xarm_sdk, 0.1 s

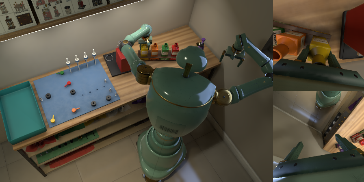R 397 -261 1186, 0 0 -100, 0 100 0, 110. L 562 384 915, 0 0 -100, -37 93 0, 55. Base. Camera -853 30 2451, 53 15 -83, 33 -94 4
right.set_servo_cartesian([396.9, -260.5, 1185.8, -179.9, 0.0, 180.0])
right.set_gripper_position(850)
left.set_servo_cartesian([561.8, 384.0, 915.4, -179.8, -0.1, -158.3])
left.set_gripper_position(428)
base.move(0.0, 0.0, 0.0)

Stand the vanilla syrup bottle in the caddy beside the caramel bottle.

right.set_servo_cartesian([396.7, -260.5, 1185.9, -179.9, 0.0, 180.0])
left.set_servo_cartesian([561.6, 383.0, 907.0, -179.8, -0.1, -158.4])
left.set_gripper_position(351)
